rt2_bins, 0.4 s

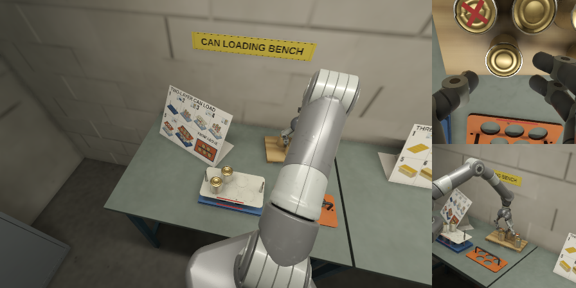R 554 -443 133, 0 0 -100, -39 -92 0, 63, tips 0 -44 175, 30 42 178, 0 42 178, -30 122 159. Base. Camera 14 135 927, 62 -18 -76, -28 -96 0

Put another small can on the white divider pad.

0 128 128 106 128 127 128 150 128 129 128 128 127 128 128 127 128 128 127 129 128 128 128
